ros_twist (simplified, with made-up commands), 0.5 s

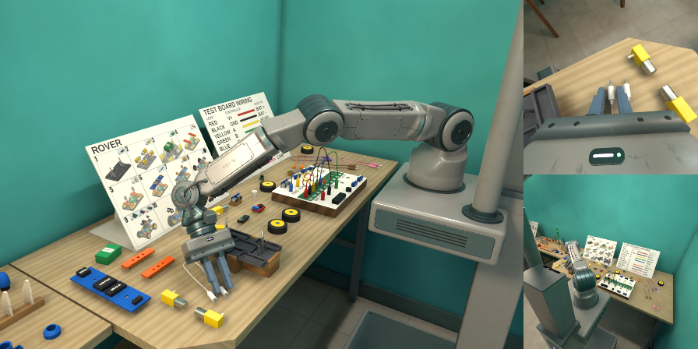R 393 549 19, -62 27 -74, 41 91 -1, 21. Base. Camera -73 1168 609, 47 -80 -38, -85 -52 2

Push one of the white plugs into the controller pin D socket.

twist: {linear: {x: 0.000, y: 0.001, z: -0.004}, angular: {x: 0.00, y: 0.00, z: 0.00}}
gripper: {position: 0.021}
cmd_vel: {linear: {x: 0.000, y: 0.000}, angular: {z: 0.000}}
